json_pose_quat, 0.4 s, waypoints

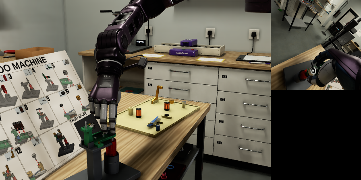R 448 29 136, 0 -1 -100, 19 98 -1, 35, tips 13 16 104, 20 63 105, 5 63 105, -9 34 51, -18 34 46. Base. Camera 435 683 402, -6 -96 -27, -100 7 0
{"arm": {"position": [0.448, 0.029, 0.136], "rotation": [0.001, 0.095, 0.995, -0.006], "gripper": 0.035, "thumb": [0.013, 0.016, 0.104], "index": [0.020, 0.063, 0.105], "middle": [0.005, 0.063, 0.105], "ring": [-0.009, 0.034, 0.051], "little": [-0.018, 0.034, 0.046]}, "base": [0.000, 0.000, 0.000]}

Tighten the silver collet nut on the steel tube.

{"arm": {"position": [0.449, 0.029, 0.131], "rotation": [0.000, -0.265, 0.964, -0.002], "gripper": 0.027, "thumb": [0.013, 0.023, 0.105], "index": [0.019, 0.056, 0.106], "middle": [0.006, 0.057, 0.106], "ring": [-0.009, 0.034, 0.055], "little": [-0.017, 0.032, 0.050]}}
